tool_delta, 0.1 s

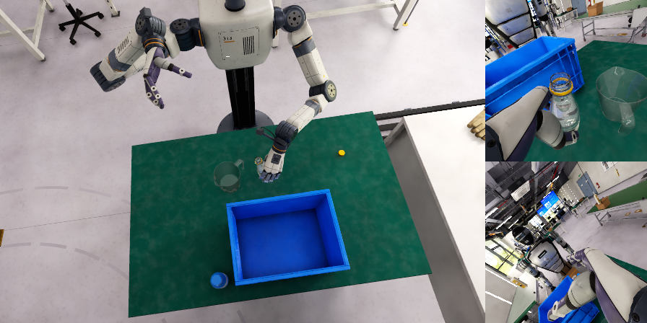R -238 678 525, 75 24 -62, -64 4 -77, 96, tips 15 -12 123, 21 106 124, 4 106 125, -13 107 122, -28 104 102. L 24 1189 457, -31 95 2, 19 4 98, 47, tips 16 -14 124, 21 -75 126, 4 -79 126, -13 -74 122, -28 -72 109. Camera 1350, -5 92 39, 100 6 0

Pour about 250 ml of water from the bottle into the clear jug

R500500499 L511494497499481506485t502469492i499518496m500511498r501505499l500500500
